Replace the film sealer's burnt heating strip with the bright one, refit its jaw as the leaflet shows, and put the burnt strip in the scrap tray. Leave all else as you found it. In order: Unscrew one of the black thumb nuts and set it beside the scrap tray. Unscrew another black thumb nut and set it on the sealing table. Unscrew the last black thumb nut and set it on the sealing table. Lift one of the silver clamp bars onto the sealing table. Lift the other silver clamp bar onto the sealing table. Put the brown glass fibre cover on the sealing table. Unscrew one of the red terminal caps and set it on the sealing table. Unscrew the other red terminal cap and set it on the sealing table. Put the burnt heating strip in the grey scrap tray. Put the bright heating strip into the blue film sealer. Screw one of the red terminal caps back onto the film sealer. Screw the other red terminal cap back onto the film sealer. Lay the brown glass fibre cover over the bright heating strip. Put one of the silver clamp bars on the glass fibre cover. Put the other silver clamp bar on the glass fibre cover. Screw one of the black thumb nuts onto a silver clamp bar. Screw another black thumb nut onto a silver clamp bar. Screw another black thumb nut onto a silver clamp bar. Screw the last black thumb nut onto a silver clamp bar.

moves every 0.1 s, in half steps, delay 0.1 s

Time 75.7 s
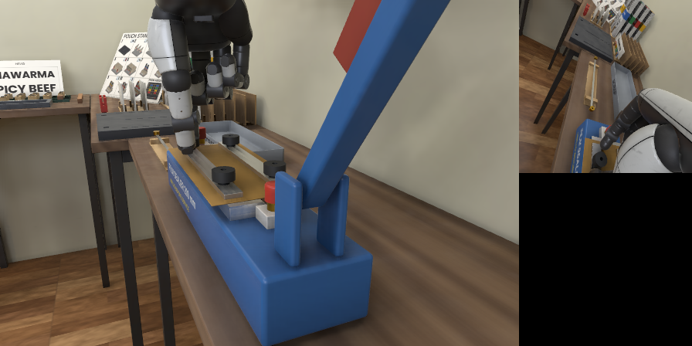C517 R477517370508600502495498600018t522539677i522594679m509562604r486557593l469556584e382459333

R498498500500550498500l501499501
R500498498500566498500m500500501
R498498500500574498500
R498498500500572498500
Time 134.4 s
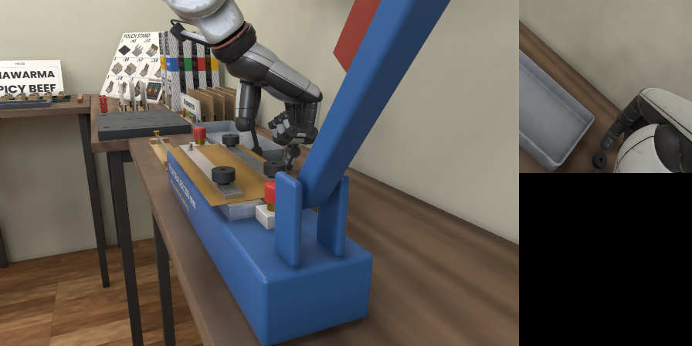C517 R505537407505600495585498553018t521539676i521594678m509562605r486557594l469556585e389460341

R498478498498516500500
R496474497498520500500
R492472497500524500500
R489470494500526500500
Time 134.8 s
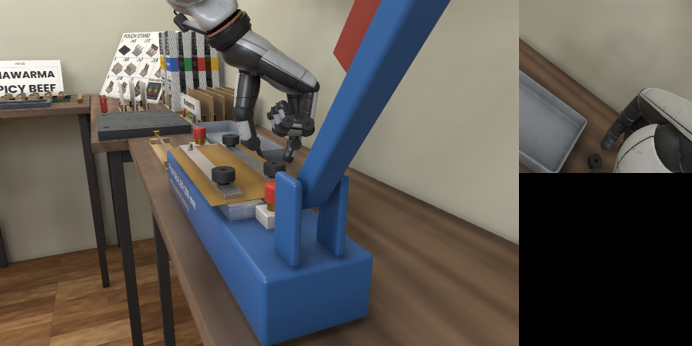C517 R505532407504600494591498541018t521539676i521594678m509562605r486557594l469556585e388460341

R485472491498526500500
R482470487498528500500
R483470485498532502500
R483470481500534502500
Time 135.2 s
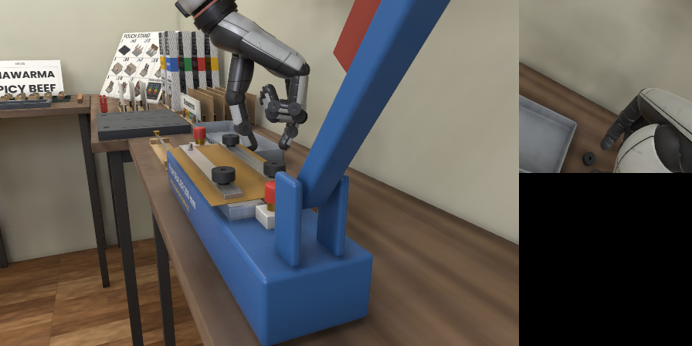C517 R502526406503600494598498521018t521539676i521594678m509562605r486557594l469556585e384459340

R484472479498534500500
R484470477498534500500
R487472473498534502500
R487474469498536502500
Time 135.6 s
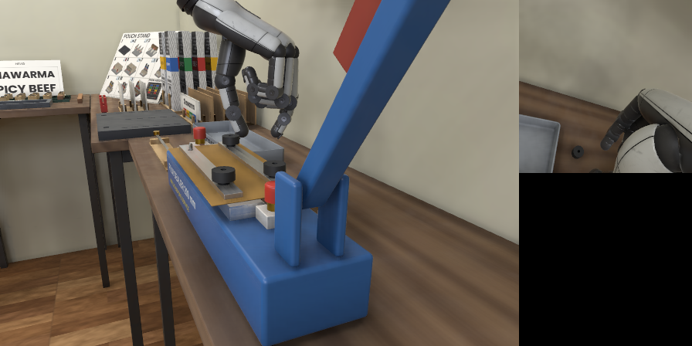C517 R499520402502600493600498495018t521539676i521594678m509562605r486557594l469556585e381459339

R488476467498536502500
R490474466498534502500
R490476466498534502500
R488480465498536502500
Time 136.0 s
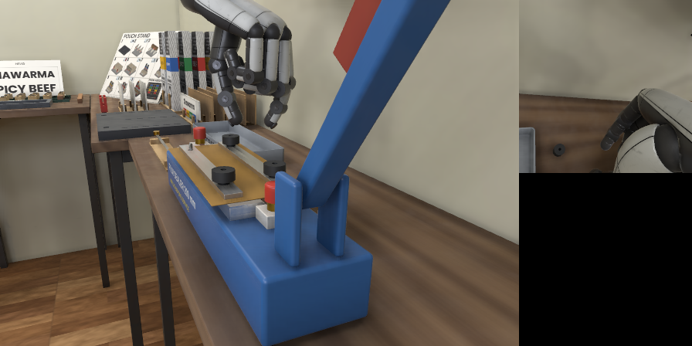C517 R498514395500600493595498469018t521539676i521594678m509562605r486557594l469556585e381459339

R486484467497534504500
R484490466497532504500
R484494466498532502500
R483498468500532502500
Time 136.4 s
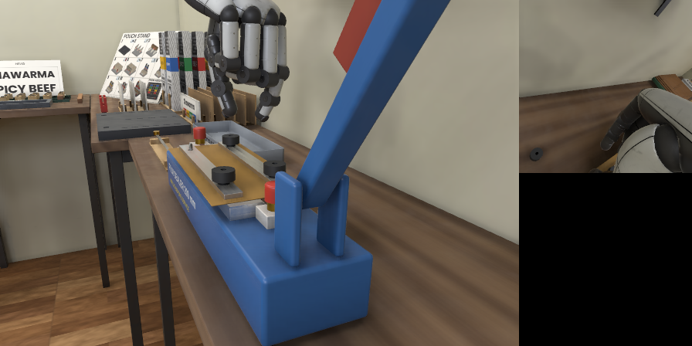C517 R496510388498600494584498445018t521539676i521594678m509562605r486557594l469556585e381459340

R485500471499528504500
R487502473497526504500
R488504475498524502500
R490508480498522502500
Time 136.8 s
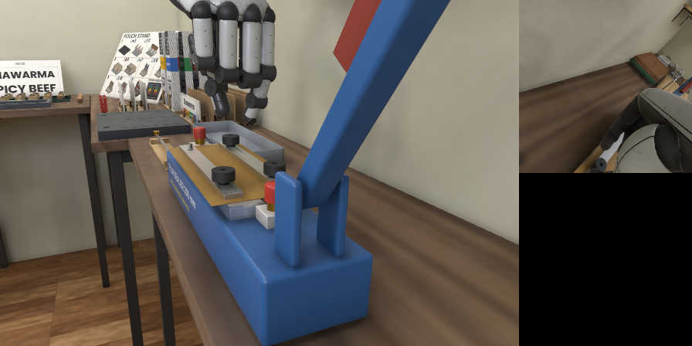C517 R493510382496600495569499428018t521539676i521594678m509562605r486557594l469556585e382459340

R492512486498518502500
R497514493498514502500
R498514498500512502500
R500510498500510502500
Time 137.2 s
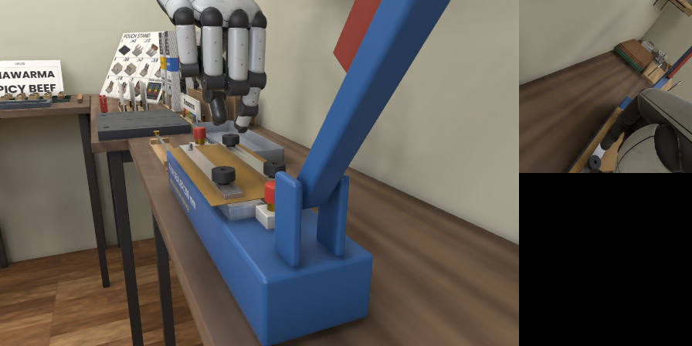C517 R492512379496600494558498419018t521539676i521594678m509562605r486557594l469556585e384459341

R500506498
hold
R498500500
hold
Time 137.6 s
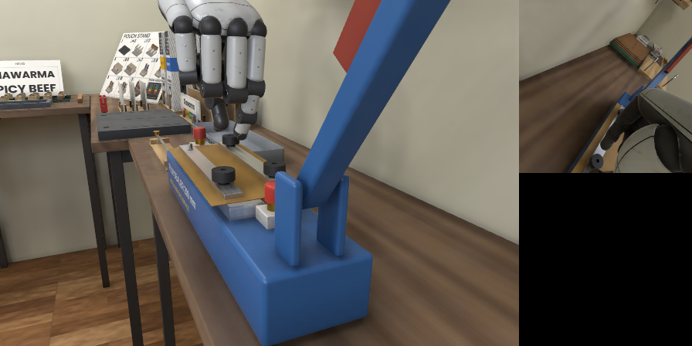C517 R492514379495600494555498416018t521539676i521594678m509562605r486557594l469556585e385460342

hold
R498502500500502500500
R498506498500506500500
R500510498500508500500
R500512498500508500500
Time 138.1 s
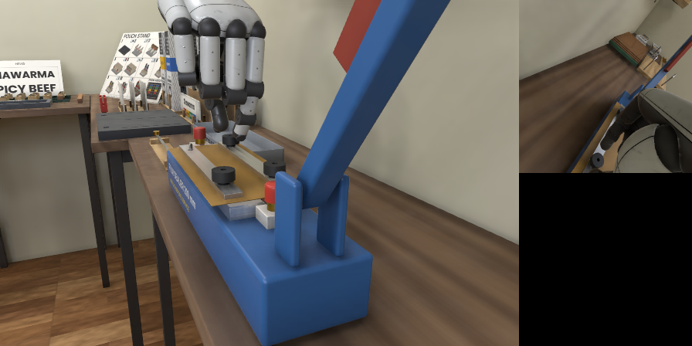C517 R492515379494600494553498415018t521539676i521594678m509562605r486557594l469556585e386460343

R500510498500506500500
R501508496500504500500
hold
R498500498500502500500
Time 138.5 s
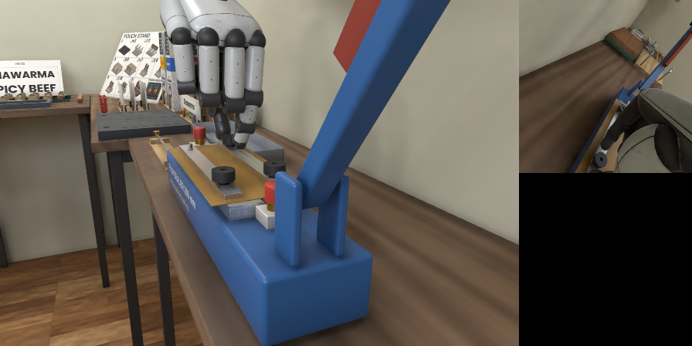C517 R493517378494600495549498413018t521539676i521594678m509562605r486557594l469556585e387460344

hold
hold
Rt500502500i500497500
Rt500504500i501495500
Rt500504500
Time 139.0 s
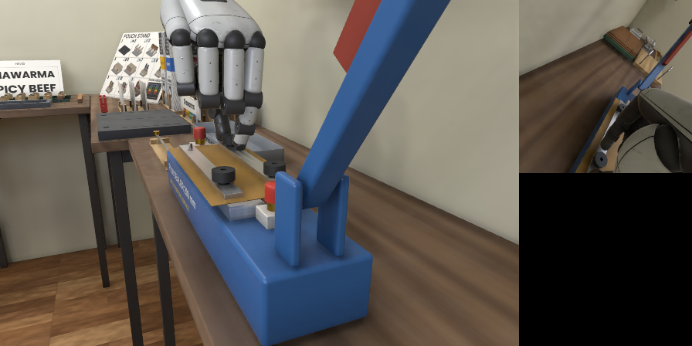C517 R493517378494600495548498412017t521540676i521594678m509562605r486557594l469556585e387460344

Rt500504500i500495500
Rt500503500i500495500
Rt500503500i500495500
Rt500499500i501495500
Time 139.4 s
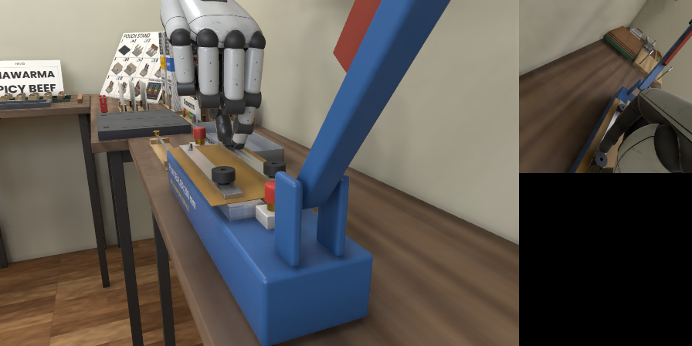C517 R493517378494600494548498412010t522544676i522588678m509562605r486557594l469556585e387460344

Rt500504499i501495499m500500499r500500499l501500499
Rt501510497i502490496m500500495r500500496l501500496
Rt501515496i502486495r500500496
R498500500502496500500m500500495r500500496l501501496
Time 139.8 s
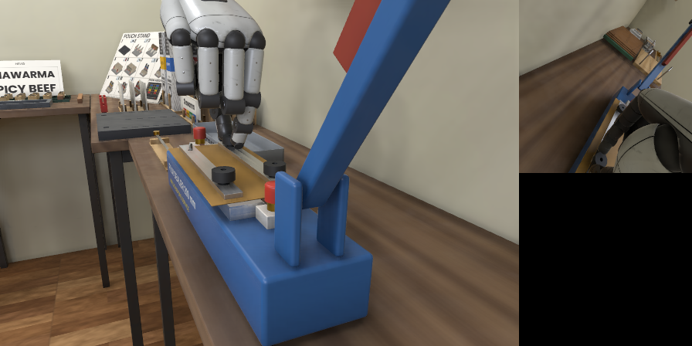C517 R493517378494600494548498412007t522546676i523585678m509562602r486557591l470556582e387460344

R498500500502478500500t500512497i501489497m500500496r500500496l501501496
R498500498500458500500t501506498i501493498m500500496r500501496
R498500498500432500500t500508498i501491497m500500496r500501496l500501497
R498500498502412500500t499510498i501490497m500500496r500501496l500501497
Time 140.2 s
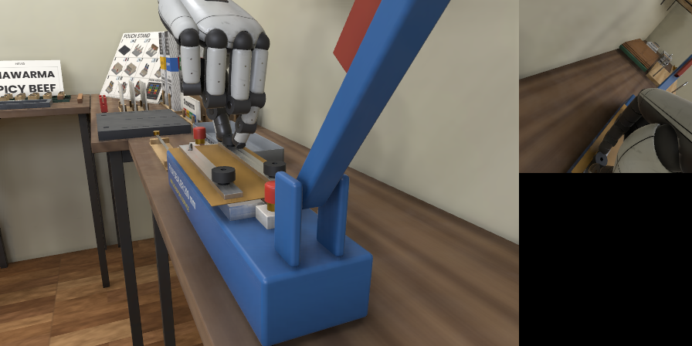C517 R492517379495600493567498426006t523546676i522585678m509563597r486557586l470557578e383459341

R498498498502408498500t498511497i502489497m500500496r500501496l500501497
R498498498503412496500t497513496i502487496m500500496r500501496l500501497
R498498498503420496500m500500496
R498498498505436497500m500501497r499502498l500501498
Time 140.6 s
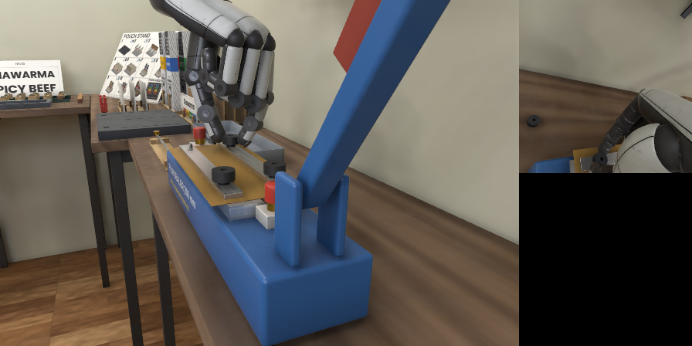C517 R491517378499600491599500483005t524547676i522585678m510563592r486558581l470558574e369458331

R498498498505442497500i502486495
R499498496502444498500
R499498496502444498500r500502499
R501498496502444498500
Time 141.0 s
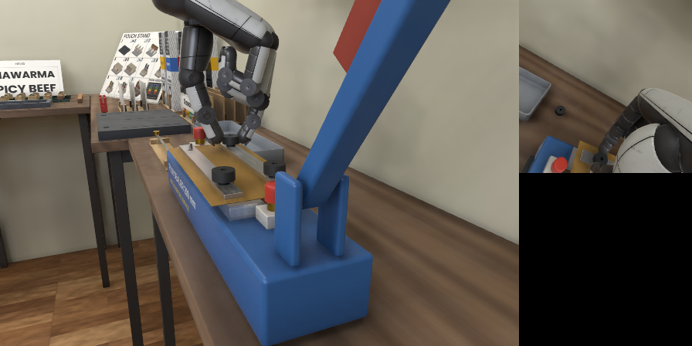C517 R490517378503600492596500527005t523548676i522585678m510564590r486560580l469559572e364458330

R501498496502446498500
R501498496502446498500
R501498496502442500500
R501498496502442500500
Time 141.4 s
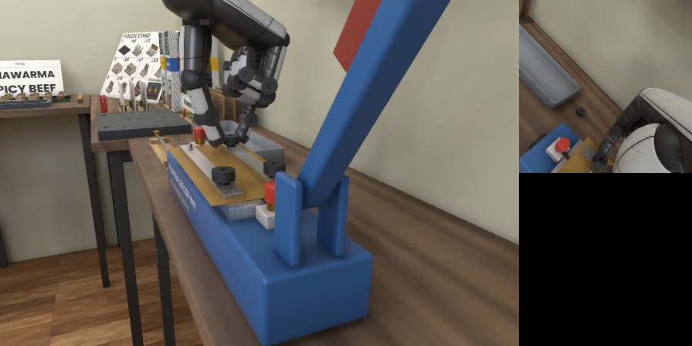C517 R489517377506600494577499564005t523547676i522584678m510564590r486561579l469559572e367458331

R501500496502440500500
R501498494502434502500
R501498494502428502500
R503500496502432502500
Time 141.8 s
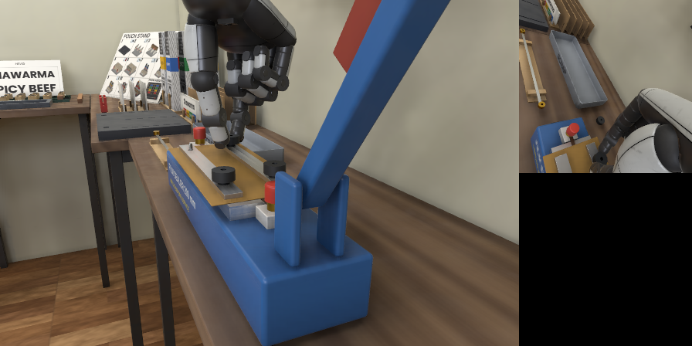C517 R489517376508600498538499592005t523548676i522585678m510564590r486561579l469559572e378458333

R503500496502442502500
R503500496500458502500
R503500496500482502500
Rt497511497
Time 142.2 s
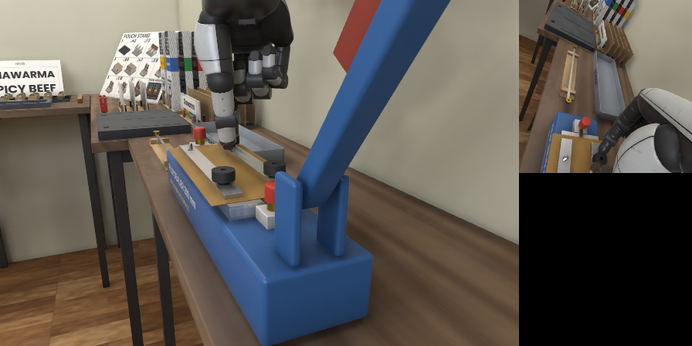C517 R490517375509600502502498600005t523548676i522584677m510564590r486561579l469559572e391460334

R503500496500500502500
hold
hold
R498498500
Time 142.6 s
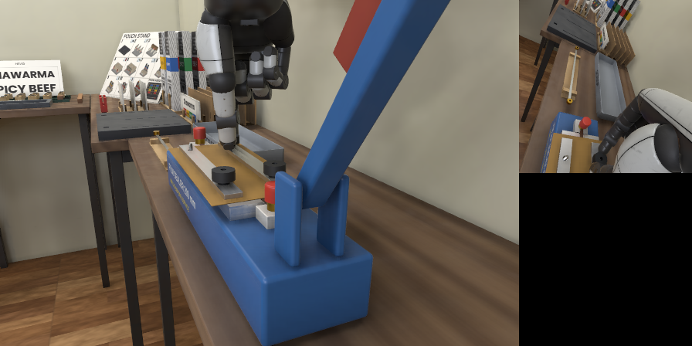C517 R490517375508600502502498600005t523547676i522584677m510564590r486561579l469559572e393461334

hold
R500500498
hold
R498498500
hold
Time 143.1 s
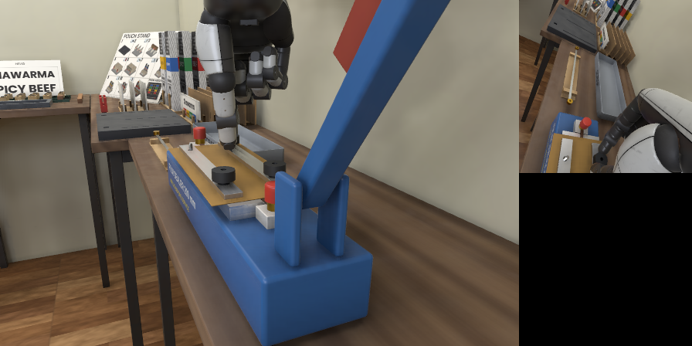C517 R490517375507600502502498600006t522547676i522584677m510564590r486561579l469559572e393461334

hold
hold
Rt499509497i502490497
Rt500503499i501497499
Rt500499500i500501500
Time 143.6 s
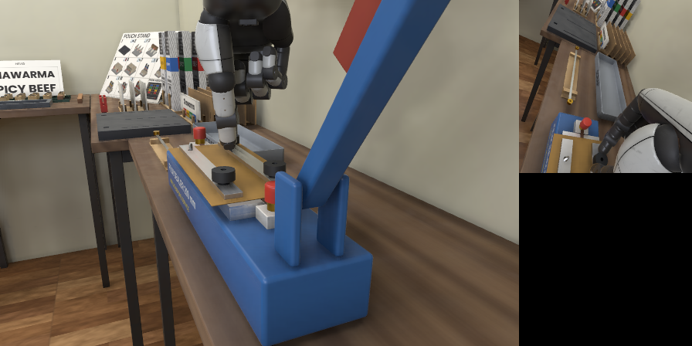C517 R490517375508600502502498600006t521547676i523584677m510564590r486561579l469559572e393461334

Rt500499500i499501500
Rt500498500i500502500
Rt500498500i500502500
Rt500495500i500506500m500500503r500499502l500499502
Ri499506500m500497506r500498506l500498505
Rm500496508r500498504l500498504
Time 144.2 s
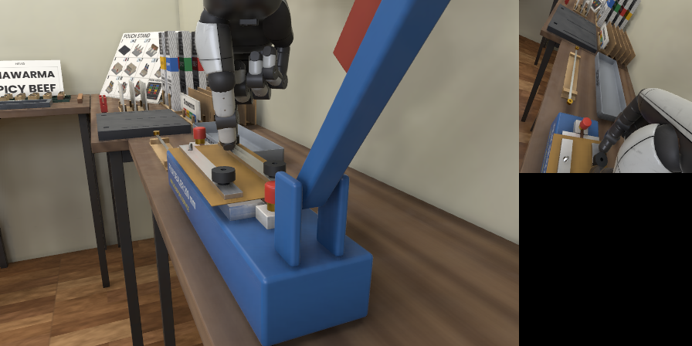C517 R490517375508600502502498600012t522543676i522589678m510564590r486561580l469559573e393461334

Ri499502500m499499508r500498508l501498507
Rt500499500m499501506r500499507l501500505
R500498498i500501500m499502505r500499506l500500504
R501498496500504500500m500500503r500500503l500500502
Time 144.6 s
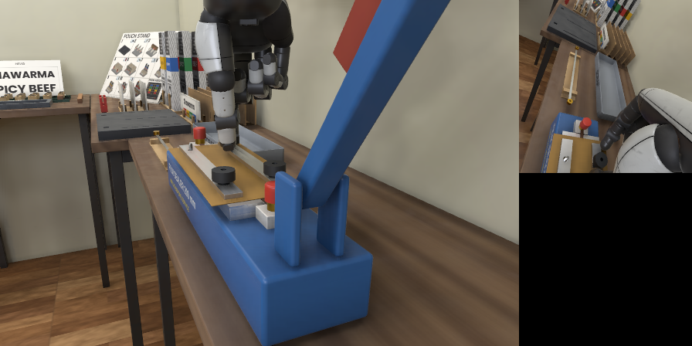C517 R490517375508600502502498600016t521540676i522594678m509561600r486558590l469556581e393461334

R501500496500522500500m500500503r500500503l500500502
R498500498500542500500m500500503r500500502l501500502
R498498500500560500500l501499501
R498498500500570498500l501499501
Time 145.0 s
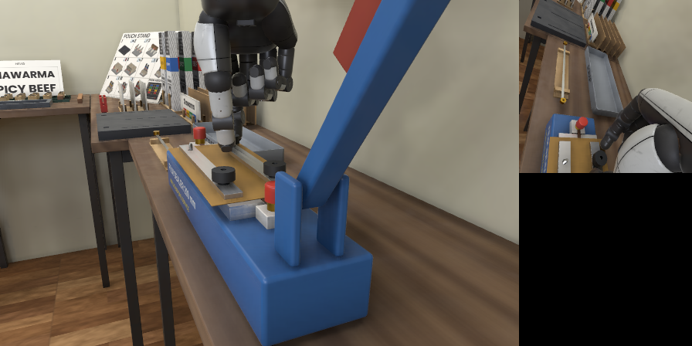C517 R490518375507600500518499598017t521539676i522595678m509561604r486557594l469557583e388460334

R498498500499570496500
R498496500499564496500
R498496500501560496500
R498498498501558496500
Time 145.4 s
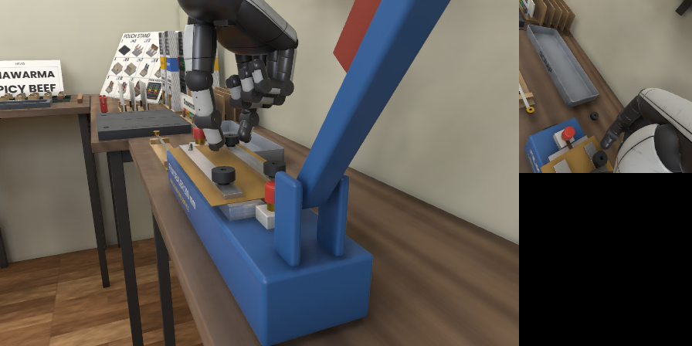C517 R490518376505600496564500577018t521539676i522595678m509561605r486557594l470556584e373458333

R498498498498556498500
R498498500498556498500
R500498502498556498500
R500498502498554498500
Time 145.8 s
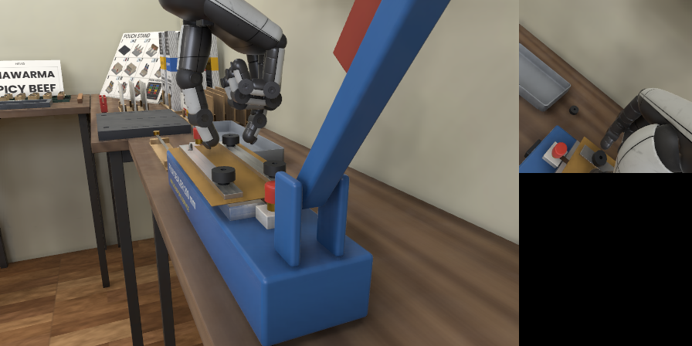C517 R490517377504600495590499543018t521539676i522595678m509561605r486557594l470556584e365458331

R500498500498554500500
R498498500498556500500
R500498500496558499500
R502498500496566499500
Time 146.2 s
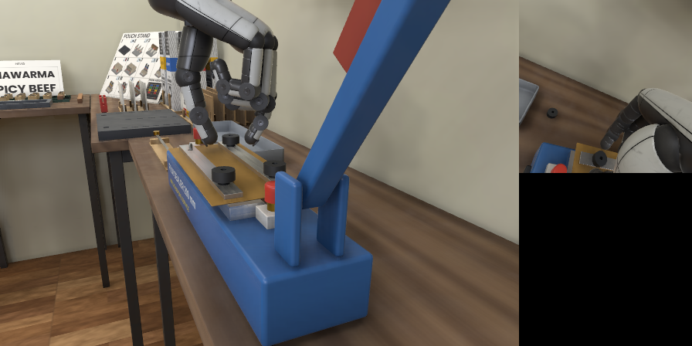C517 R490517378501600494600499503018t521539676i522595678m509561605r486557594l470556584e364458329

R502500500498576500500
R500502500498586500500
R500500500498594502500
R500500500497586504500
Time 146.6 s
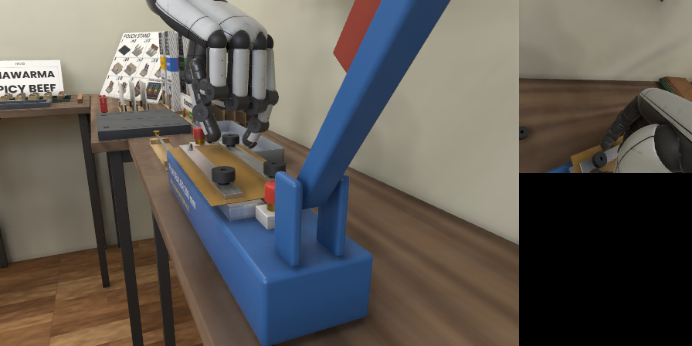C517 R491517378498600494586499449018t521539676i522595678m509561605r486557594l470556584e373458333

R500500500495568503500
R500500500495544503500
hold
R500500500500504502500
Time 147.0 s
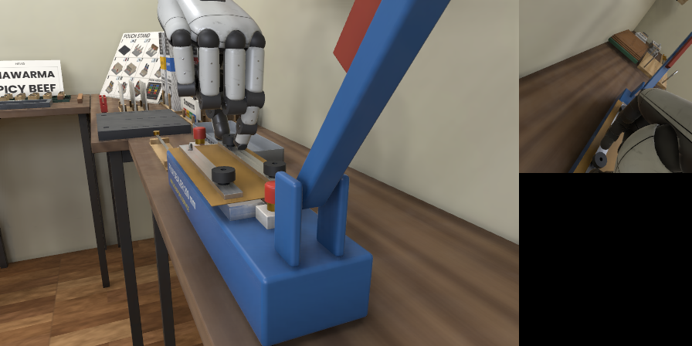C517 R492517378495600495550498414018t521539676i522595678m509561605r486557594l470556584e386460343

hold
hold
Rt500503500i500497500
hold
Rt500503500i500496500
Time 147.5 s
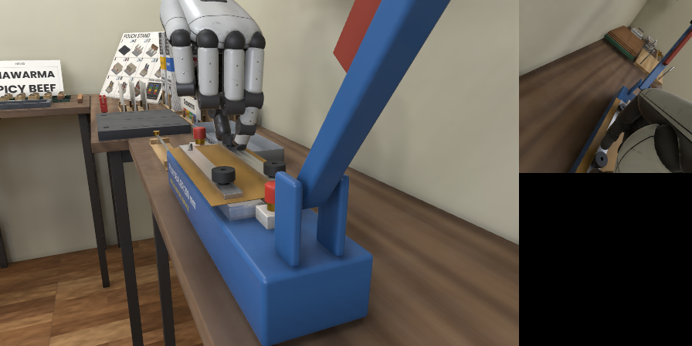C517 R493517378494600495549499413017t521540676i522594678m509561605r486557594l470556584e387460343

Rt500503500i500496500
Ri500496500
Rt500503500i500496500
Ri500496500
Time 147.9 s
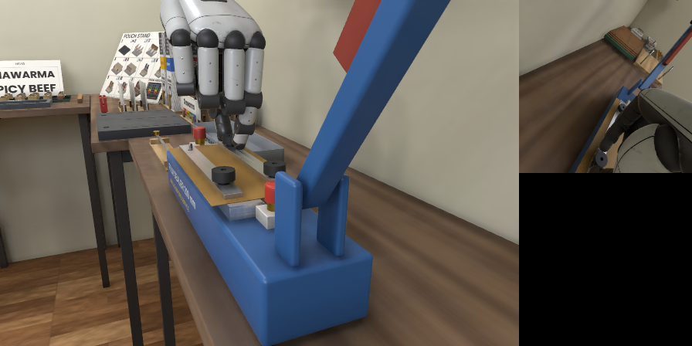C517 R493517378494600495549499413010t522544676i522590678m509561605r486557594l470556584e387460343

Rt500503500i500495500
Rt499498500i500495500
Rt500501500i500498499
Rt500505499i500495498m500500497r500500497l500500498
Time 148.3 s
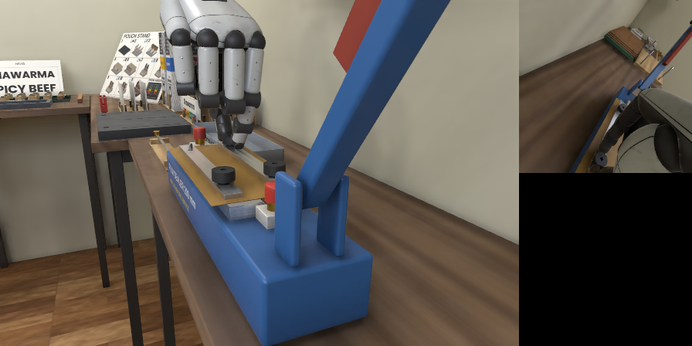C517 R493517378494600495549498413008t521544676i522586679m509561605r486557594l470556584e387460343

Rt500509498i501491497m500499495r500500496l501500496
R498498498500490500500m500500495r500500496
R498498498500470500500t501509498i502490497m500500495r500500496l501501496
R498498498500444500500m500500495r500500496l501501496
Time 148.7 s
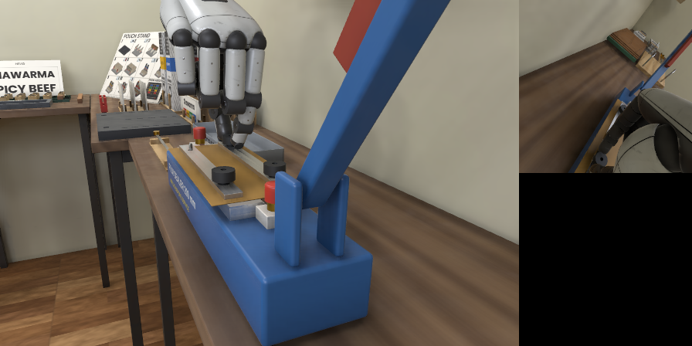C517 R493517378494600494554498416006t522546676i522585678m509562600r486557590l471556580e386460343

R498498498500418500500t500509498m500500496r500501496
R498498500502408498500m500500496r500501496l500501497
R498498500502412498500m500500496r499501496l500500497
R498498498503418496500m500500496r499501496l500501497
